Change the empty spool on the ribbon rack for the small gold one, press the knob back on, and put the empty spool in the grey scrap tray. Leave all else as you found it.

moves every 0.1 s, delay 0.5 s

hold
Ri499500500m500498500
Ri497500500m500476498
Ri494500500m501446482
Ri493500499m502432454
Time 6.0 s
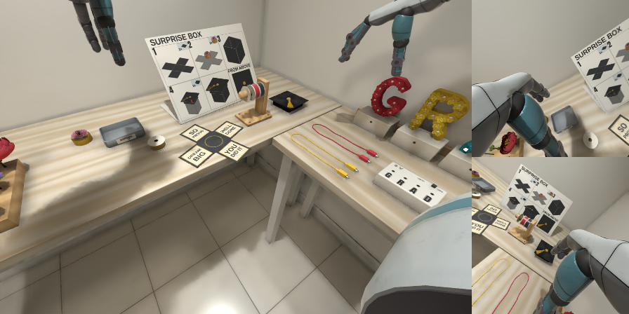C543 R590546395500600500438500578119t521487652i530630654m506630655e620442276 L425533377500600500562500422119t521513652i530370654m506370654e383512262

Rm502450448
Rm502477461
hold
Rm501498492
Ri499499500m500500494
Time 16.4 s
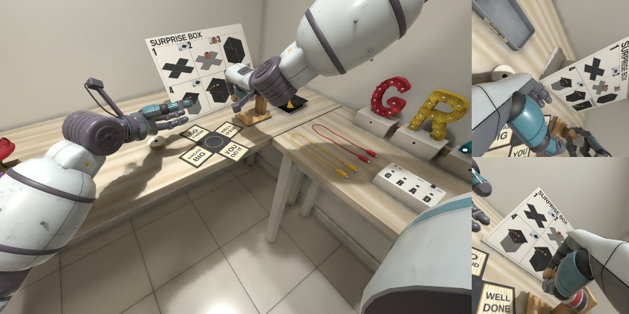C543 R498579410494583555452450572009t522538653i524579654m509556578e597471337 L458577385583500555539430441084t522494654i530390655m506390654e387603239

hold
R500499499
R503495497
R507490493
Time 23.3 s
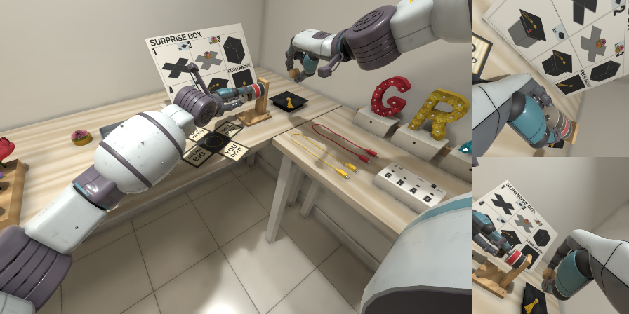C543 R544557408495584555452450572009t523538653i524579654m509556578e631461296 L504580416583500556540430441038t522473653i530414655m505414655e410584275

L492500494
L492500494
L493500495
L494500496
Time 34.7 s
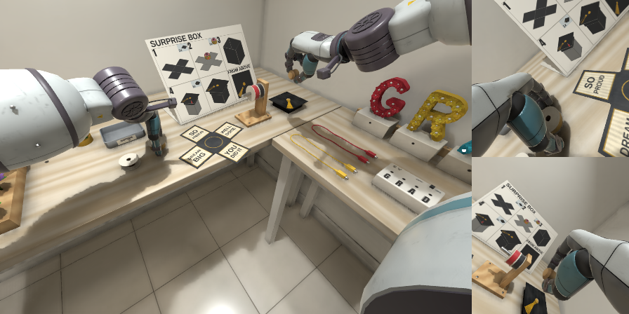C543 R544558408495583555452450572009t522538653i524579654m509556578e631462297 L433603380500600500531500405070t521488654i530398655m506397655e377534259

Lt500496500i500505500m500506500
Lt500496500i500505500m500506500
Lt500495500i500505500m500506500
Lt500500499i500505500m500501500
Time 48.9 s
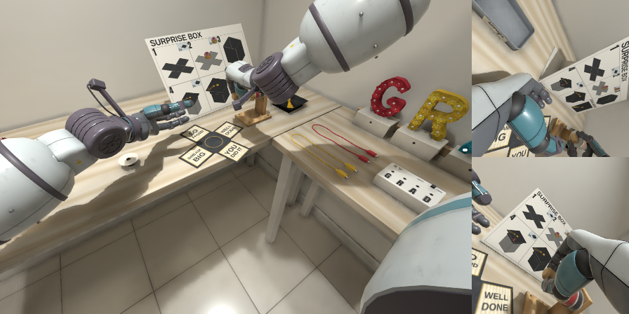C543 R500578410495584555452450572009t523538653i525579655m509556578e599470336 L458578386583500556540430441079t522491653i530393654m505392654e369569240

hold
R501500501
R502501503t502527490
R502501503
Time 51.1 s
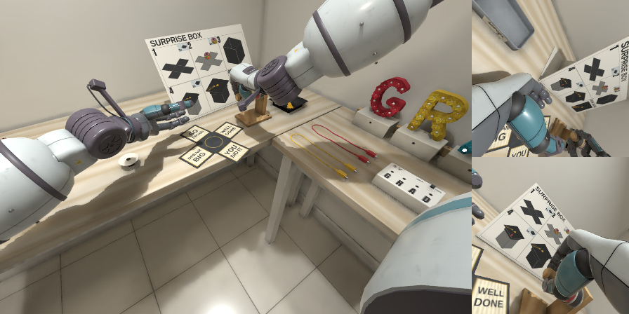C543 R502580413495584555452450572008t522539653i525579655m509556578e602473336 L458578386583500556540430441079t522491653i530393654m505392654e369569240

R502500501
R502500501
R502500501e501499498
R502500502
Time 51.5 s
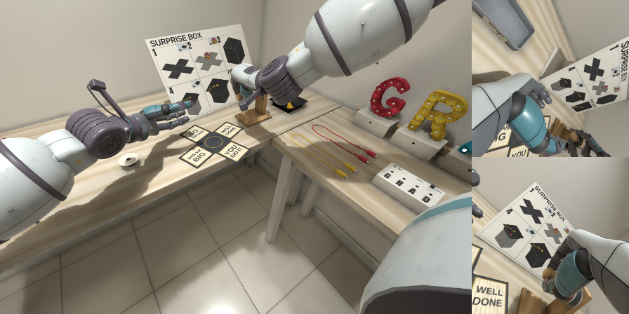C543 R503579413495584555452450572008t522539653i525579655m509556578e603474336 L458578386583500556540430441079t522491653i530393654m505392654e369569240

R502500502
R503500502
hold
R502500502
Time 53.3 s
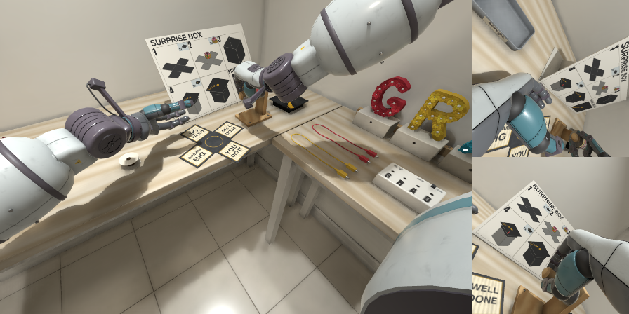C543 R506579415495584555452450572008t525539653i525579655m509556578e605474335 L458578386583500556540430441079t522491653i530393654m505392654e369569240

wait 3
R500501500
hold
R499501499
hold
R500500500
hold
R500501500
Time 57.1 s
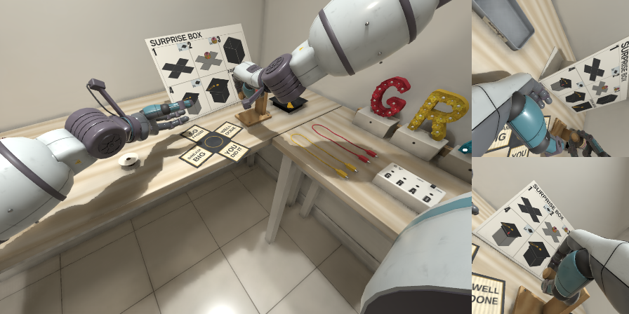C543 R505579414495584555452450572012t523536653i524582655m509556578e605474335 L458578386583500556540430441079t522491653i530393654m505392654e369569240

Rm500499506
hold
hold
hold
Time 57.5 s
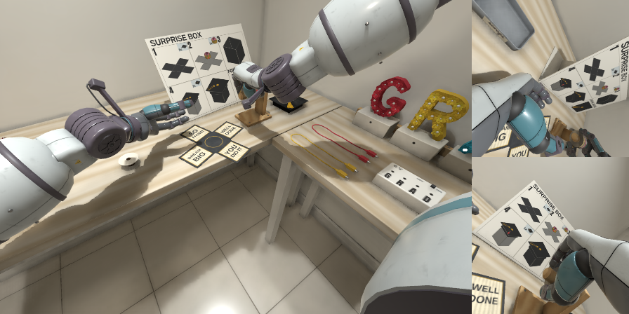C543 R505579414495584555452450572030t522524653i522594655m509555585e605474335 L458578386583500556540430441079t522491653i530393654m505392654e369569240

hold
hold
R499497498 L499500500500501502500
R498495495 L498499499500502505500
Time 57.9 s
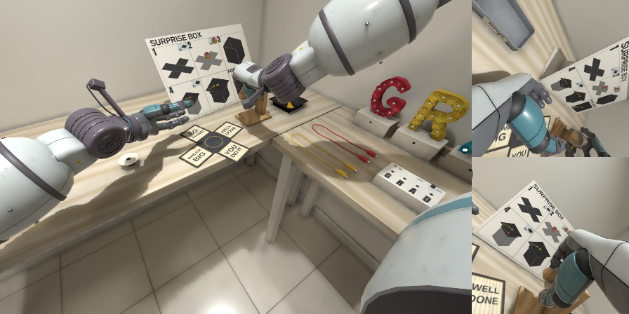C543 R505579414495584555452450572039t521517653i521599655m509554593e605474335 L458578386583500556540430441079t522491653i530393654m505392654e369569240

R497492492 L497498499499504508500
R496490491 L496498498499505510500
R497487491 L495498498499506512500
R498486491e497486491 L494498497499507514500
R499486490 L494497497499508515500
R500487489 L493498496498507514500
R501488491 L492499495498507514500
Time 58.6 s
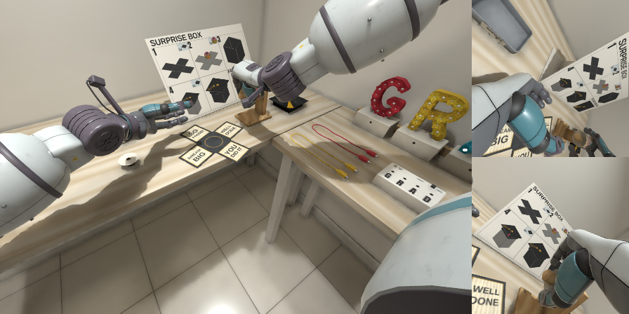C543 R504577413495584555452450572039t521517653i521599655m509554593e605472334 L458578385584506554543432440079t522491653i530393654m505392654e368565240

R502489492500501500500 L492499495499507514500
R503490493 L491498495499507514500
R505490494e503490489 L491499495498507514500
R506491495 L491498495498507515500
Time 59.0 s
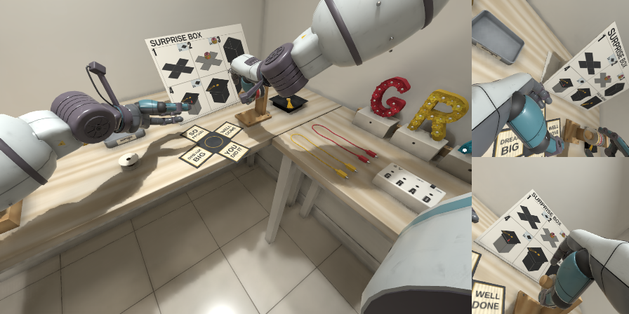C543 R503571408495583555452450572039t521517653i521599655m509554593e604466329 L455578384586525544549442435079t522491653i530393654m505392654e366552242

R507491495 L491499494499507515500
R508491496 L491499494499507514500
R508490497 L491500493499507514500e500480501
R508491497 L490500493499507514500
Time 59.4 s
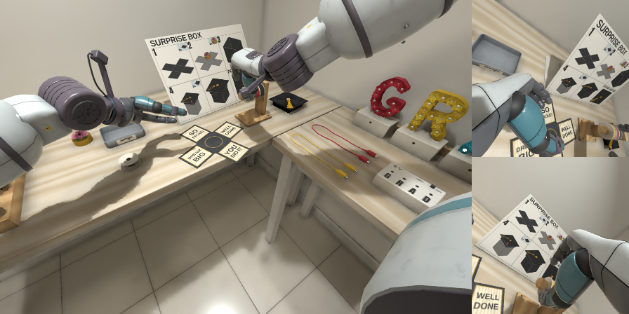C543 R504567405495583555452450572040t521517653i521599655m509554593e606464326 L452578381584540536553450432079t522491653i530393654m505392654e365545242

R510492497 L489499493499507514500
R510491498 L489500493498507514500
R511493498e507493487 L490501493498507514500
R512493499 L490501492499507514500
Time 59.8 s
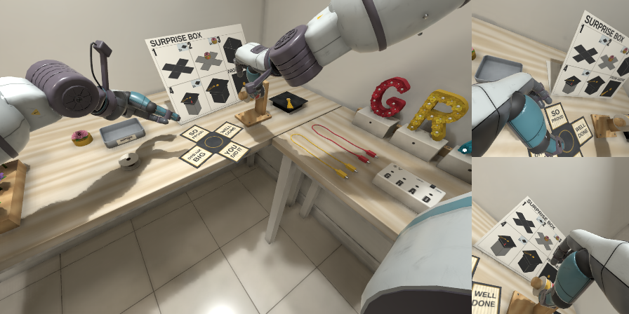C543 R507563403495583555452450572040t521517653i521599655m509554593e608461321 L447578378577558527556460427079t522491653i530393654m505392654e365538242

R513492499 L489502491499507514500
R514492499 L488501491499507514500
R515493500 L488501491498507514500
R517494502e509496486 L488501491498507515500
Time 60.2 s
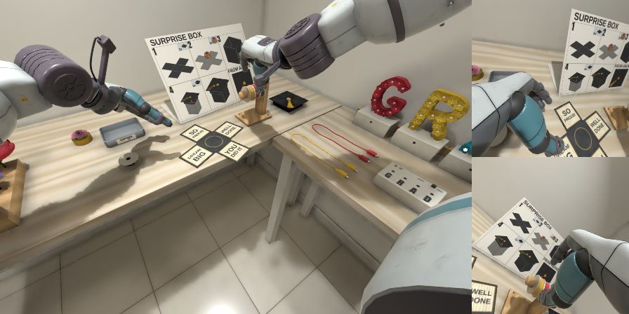C543 R511558402495583555452450572040t521517653i521599655m509554593e613458315 L442579375564575518555472421079t522491653i530393654m505392654e365528242

R517494503 L488501491498507515500
R518494502 L488502491499507514500
R519495502 L487504491499507514500
R519495503 L486505490498508515500
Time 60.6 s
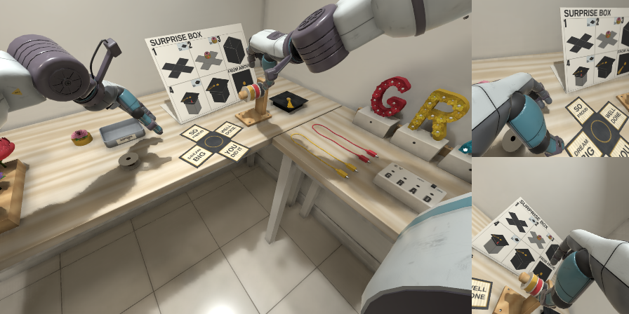C543 R516555401495583555452450572040t521517653i521599655m509554593e616457310 L437580371551585512552480417079t522491653i530393654m505392654e365524241

R520496504e509499485 L485507489498508516500e502484497
R521496505 L484512487499508516500
R522496505 L482516486499508516500
R521496505 L485519489499506511500
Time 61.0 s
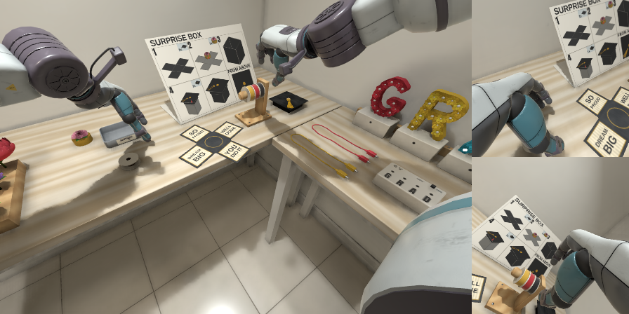C543 R524553402495583555452450572040t521517653i521599655m509554593e620456304 L431581367533594506546489412079t522491653i530393654m505392654e366518241

R520497506 L491520494499503506500
R516499505 L495520497499501503500
R512500504 L498518499
R506499502 L500511499
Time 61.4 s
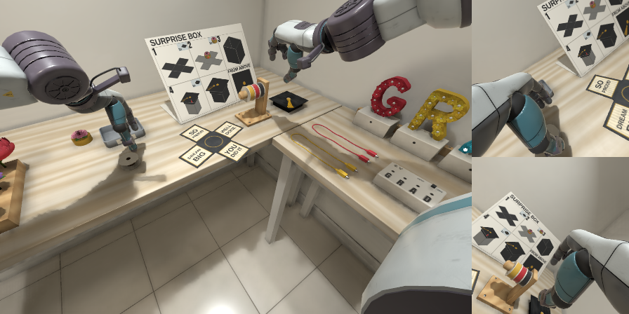C543 R533551404495583555452450572040t521517653i521599655m509554593e627457296 L423585361509600501536498407079t522491653i530393654m505392654e365512238

hold
hold
hold
L500503501
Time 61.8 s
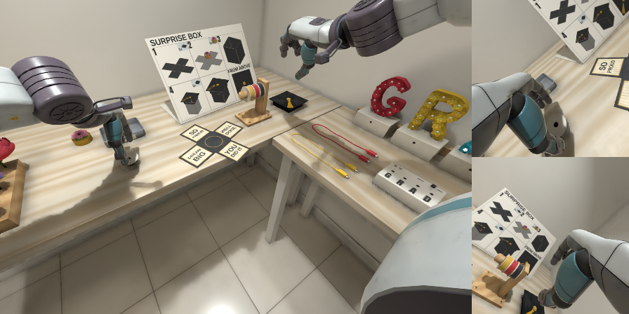C543 R541550406495583555452450572040t521517653i521599655m509554593e631458292 L419593359500600500532500405079t522491653i530393654m505392654e365515238

L500505501
L500508500
L500509500
L500510500
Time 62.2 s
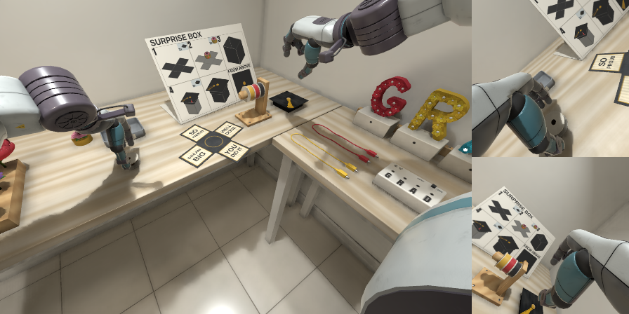C543 R542550406495583555452450572040t521517653i521599655m509554593e631458292 L419595358500600500532500405079t522491653i530393654m505392654e365516238

L500509500
L500508500
L501506500
hold
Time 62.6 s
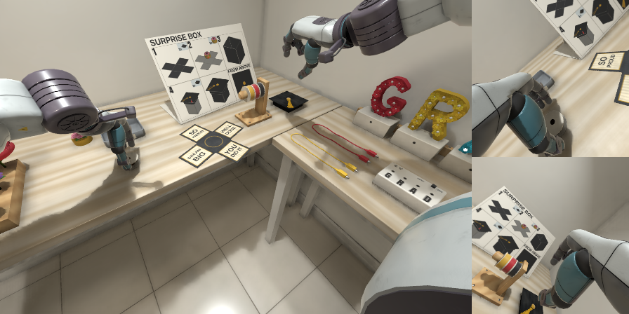C543 R542550406495583555452450572040t521517653i521599655m509554593e631458292 L419597359500600500532500405079t522491653i530393654m505392654e365517238

hold
hold
Lt500495500i500504500m500504500
Lt500494500i500506500m500505500
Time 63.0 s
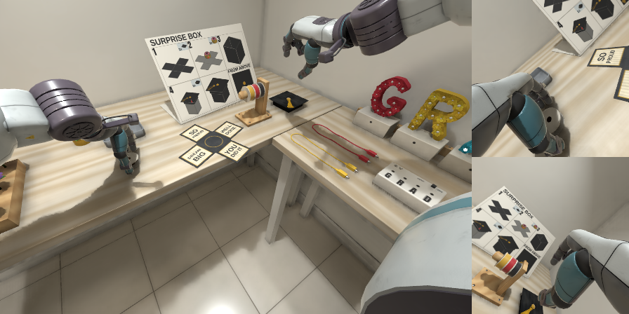C543 R542550406495583555452450572040t521517653i521599655m509554593e631458292 L419601359500600500532500405079t522491653i530393654m505392654e365519239

Lt500494500m500505500
Lt499495500i500505500m500505500
Lt499496500i500505500m500505500
Lt500496500i500505500m500505500
Lt500496500i500505500m500505500
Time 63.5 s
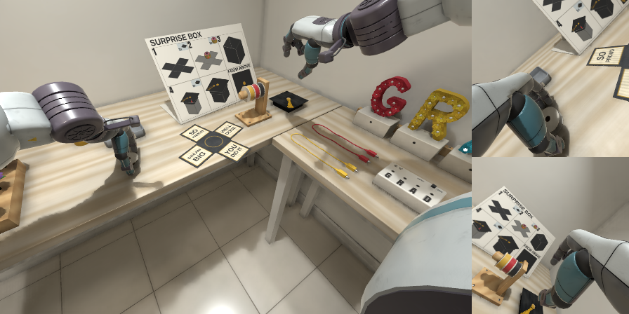C543 R542550406495583555452450572040t521517653i521599655m509554593e631458292 L419602359500600500532500405072t522488653i530396654m505395655e365520239

Lt500496500i500505500m500505500
Lt500496500i500505500m500505500
Lt500497500i500504500m500505500
Lt500496500i500504500m500505500
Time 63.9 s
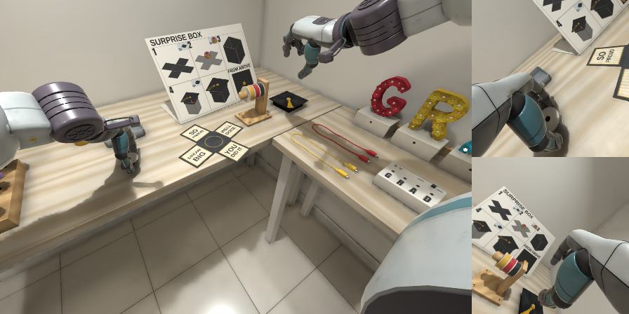C543 R542550406495583555452450572040t521517653i521599655m509554593e631458292 L419602359500600500532500405061t521483653i529402654m505401655e365520239

Li500504500m500505500
Lt500496500i500504500m500505500
Lt500496500i500504500m500505500
Lt500496500i500504500m500505500
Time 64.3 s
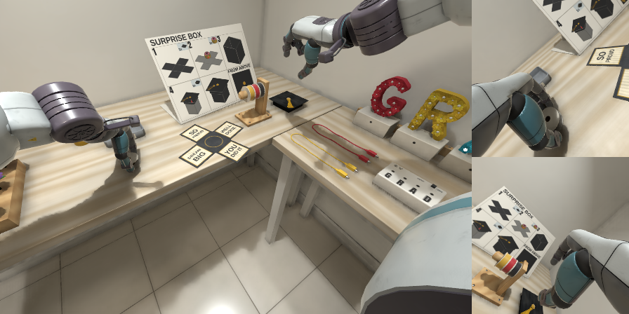C543 R542550406495583555452450572040t521517653i521599655m509554593e631458292 L419602359500600500532500405052t521479653i529407654m506407655e365520239

Lt500501500i500504500m500501500
Lt500497500i500501500m500502499
Lt500491498i500503499m500503498
Lt501484497i500506498m500505498
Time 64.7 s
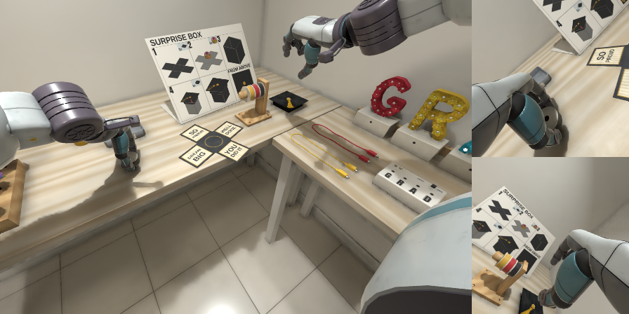C543 R542550406495583555452450572040t521517653i521599655m509554593e631458292 L419602359500600500532500405042t522475653i529412654m506413655e365520239

Lt501484497i500508498
Lm501508498
L499498500i500508499
L499493501500501500500e500493498
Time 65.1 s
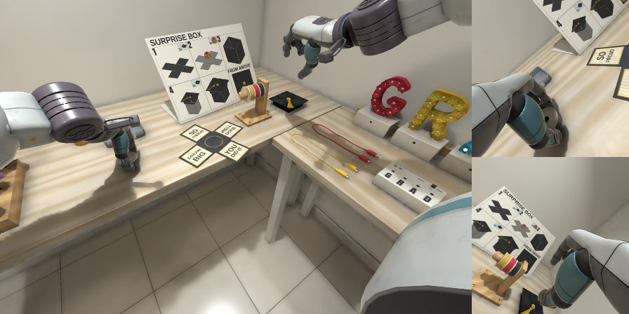C543 R542550406495583555452450572040t521517653i521599655m509554593e631458292 L419602359500600500532500405041t522475653i529414654m505414655e365520239

L499487501
L499482501500502500500
L498482503500503500500
L497483505500504500500
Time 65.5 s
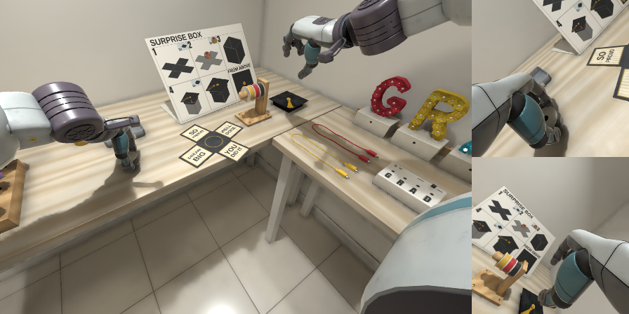C543 R542550406495583555452450572040t521517653i521599655m509554593e631458292 L419602359500600500532500405037t522472653i530415654m505414655e365520239

R500500500 L494486509500505500500
Re498498499 L491488514500505499500
L489490519500505499500
L487492522500506500500
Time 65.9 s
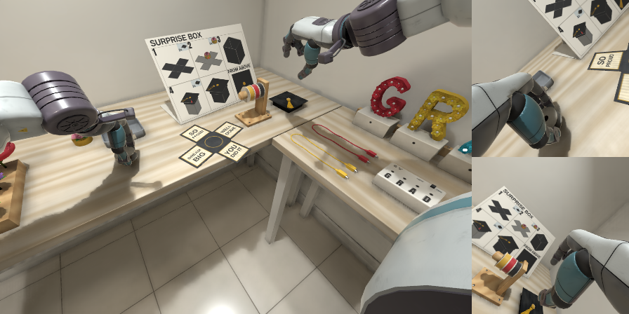C543 R542550406495583555452450572040t521517653i521599655m509554593e631458292 L418595359500600500529500404037t522472653i530416654m506414655e364516238

L487493524500507500500e506499510
L488494525500506500500
L488496526501506500500
L487501524501507500500
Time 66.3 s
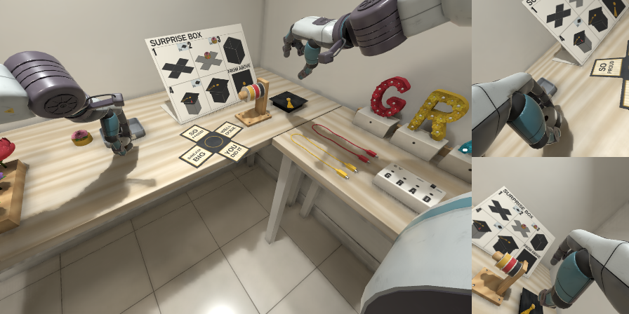C543 R542550406495583555452450572040t521517653i521599655m509554593e630458292 L415590365500600500522500402037t522472653i530416654m506414655e365514239

L487502525501508500500
L486503527501508500500
L487504527501509500500
L488506525500509500500
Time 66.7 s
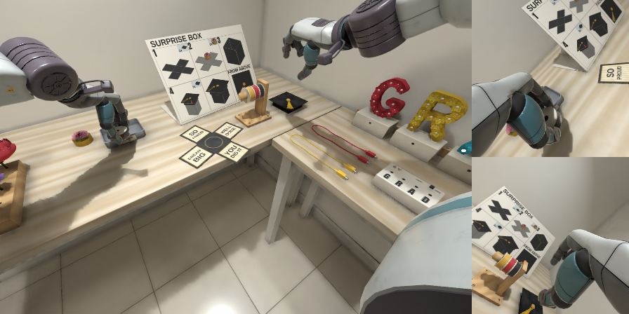C543 R542551406495583555452450572040t521517653i521599655m509554593e630458293 L409588376500600499512499401037t522472653i530416654m506414655e368516244

L490507520501507500500
L492509514501505500500
L495511508501504500500
L498515504500503500500
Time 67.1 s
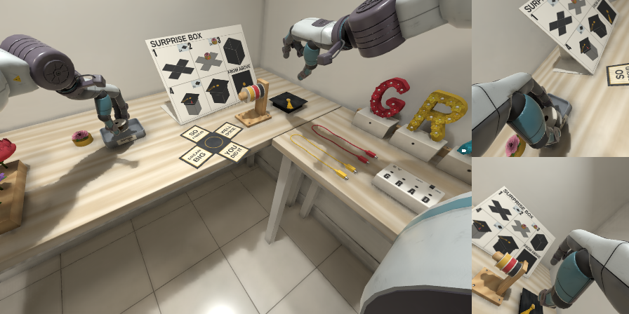C543 R542551406495583555452450572040t521517653i521599655m509554593e630458293 L404589387501600500500500400037t522472653i530416654m506414655e372522251

L499517502500502500500
L499516501
L500510501501500501500
L500504500
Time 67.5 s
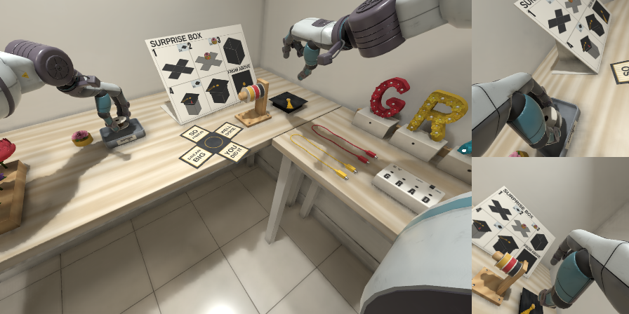C543 R542551406495583555452450572040t521517653i521599655m509554593e630458293 L401593393501600500491500400037t522472653i530416654m506414655e375528256

hold
hold
hold
L500502500
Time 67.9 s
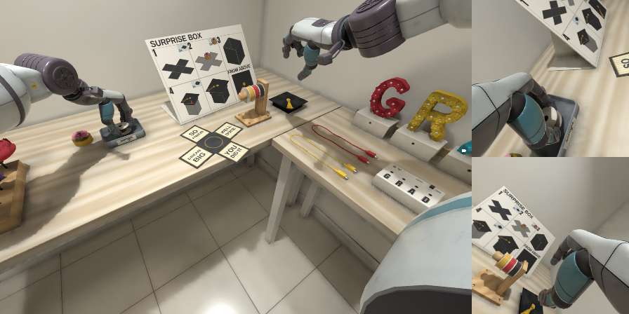C543 R542551406495583555452450572040t521517653i521599655m509554593e631458293 L400599394501600500489500401037t522472653i530416654m506414655e375532257

L499503500
L499504499
L499505499
L499505500
L499504500
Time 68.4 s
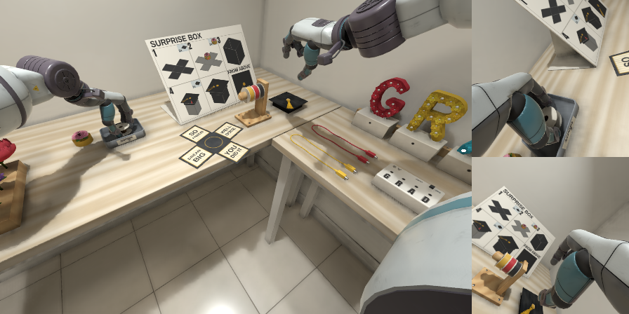C543 R542551406495583555452450572040t521517653i521599655m509554593e630458293 L400599394500600500489500401037t522472653i530416654m506414655e375532257

L500503500
L500503500
L500503500
L500503500
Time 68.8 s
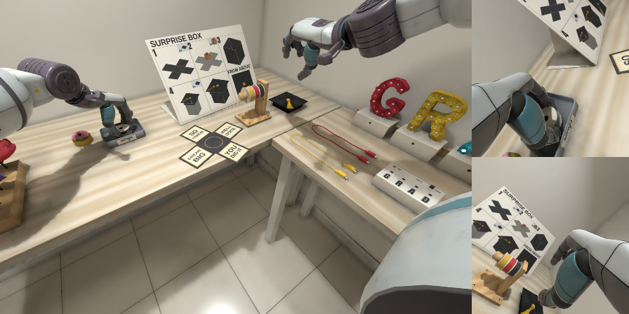C543 R542551406495583555452450572040t521517653i521599655m509554593e630458293 L400601394500600500489500401037t522472653i530416654m506414655e375533256

L500503500t500486498i500508498m500508498e500498502
L500500500
hold
hold
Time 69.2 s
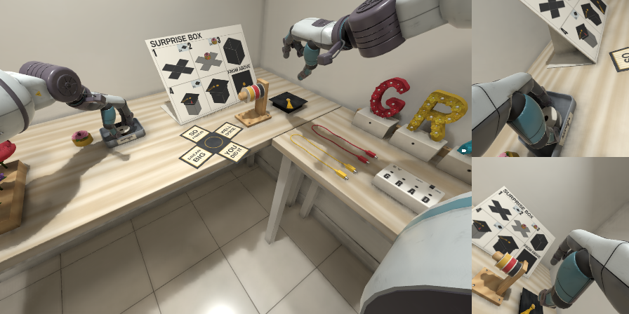C543 R542551406495583555452450572040t521517653i521599655m509554593e630458293 L400603394500600500489500401037t522472653i530416654m506414655e375534256

hold
hold
hold
Lt500492499i500504499m500505499
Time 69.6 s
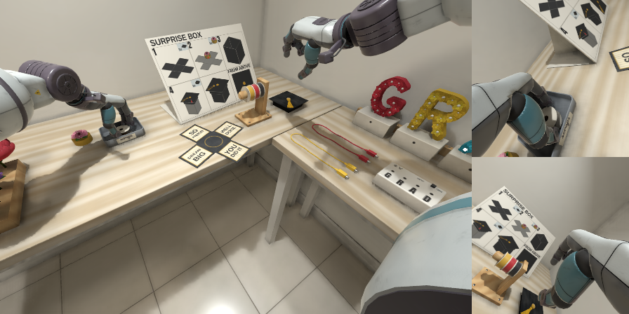C543 R542550406495583555452450572040t521517653i521599655m509554593e630457292 L400601394500600500489500401037t522472653i530416654m505414655e375532257

Lt500499500i500501500m500501500
Lt500501500i500499500m500499500
hold
Lt500501500i500499500m500498500
Lt500501500i500499500m500498500
Lt500505500i500496500m500494500
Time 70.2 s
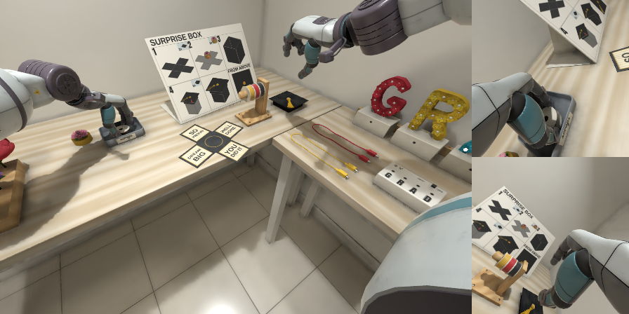C543 R542549406495583555452450572040t521517653i521599655m509554593e630457292 L400601393500600500489500401037t521472653i530416654m505414655e375532256

Lt501510500i500489500m500487500
Lt501514500i500486500m500485500
Lt501513500i500491500m500486499
Lt501509500i500497500m500491499
Lt500504500m500496499
Lt500496500m500499500
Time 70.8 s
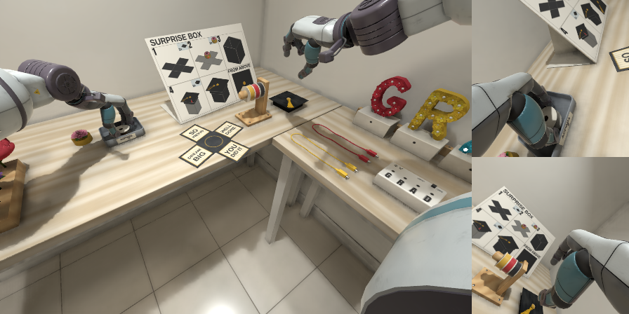C543 R542549406495583555452450572040t521517653i521599655m509554593e630457292 L400601393500600500489500401040t521474653i530413654m506413655e375532256

Lt500494500m500504501
hold
Lt500497500m500505500
Lt500497500i500502500m500501500
